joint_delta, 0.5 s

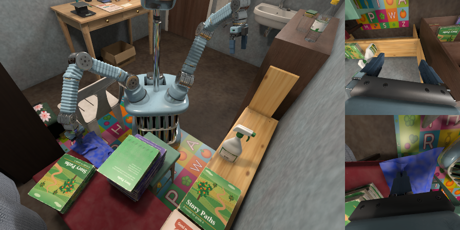R joints 50 27 14 103 -33 44 -67, 407 -511 493, 0 0 -100, -78 62 0, 3. L joints -4 -27 -3 74 -33 110 10, 206 452 1010, 29 17 -94, -50 87 0, 94. Torso joints 253. Camera 1108 -85 1476, -66 14 -73, 13 99 7

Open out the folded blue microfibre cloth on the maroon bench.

R483513524352537635441499
